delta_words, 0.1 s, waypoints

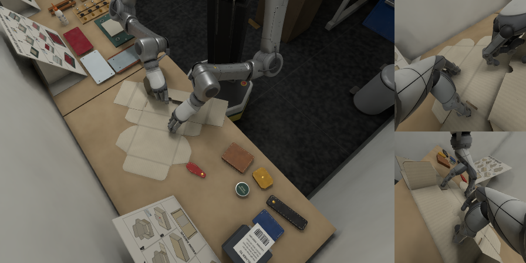R -191 827 537, 5 98 -18, 29 -19 -94, 27, tips 15 21 121, 17 81 123, 6 47 80, -11 43 71. L -114 835 429, -13 99 11, 77 3 64, 103, tips 9 7 133, 25 -112 135, 6 -112 135, -11 -113 131. Base. Camera 1654, -5 91 40, 100 5 0

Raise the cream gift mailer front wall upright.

R left 2 up 17 away 11 tipnear 5 cw 3 tipright 2 close 1t500501502i500500500m500500501r500500501 L right 3 down 15 away 2 tipaway 2 tipright 1 close 4t500500500i500500500m499504503r500500500 B500500500
